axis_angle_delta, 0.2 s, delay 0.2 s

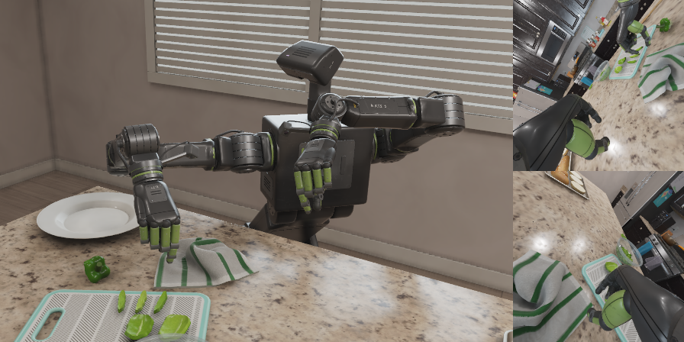R 448 -478 70, -1 -1 -100, 98 21 -1, 17, tips 15 23 124, 16 67 125, 7 44 74, -10 40 66, -21 39 59. L 448 -180 141, 35 4 -94, -67 70 -23, 17, tips 15 -23 124, 16 -68 125, 6 -44 74, -10 -40 66, -21 -39 59. Camera 1371 -562 571, -90 26 -34, 26 96 3

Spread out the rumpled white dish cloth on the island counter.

right position: 0.0 0.0 0.0; gripper: 1.8; thumb: -0.1 0.0 0.0; index: -0.1 0.2 0.1; middle: 0.0 0.0 0.1; ring: 0.0 0.0 0.0; little: 0.0 0.0 0.1
left position: -0.1 -3.4 -1.9; rotation: 0.20 -0.38 -0.91 17.2; thumb: 0.0 0.0 0.0; index: -0.1 -0.2 0.0; middle: 0.1 0.0 0.0; ring: 0.0 0.0 0.0; little: 0.0 0.0 0.0
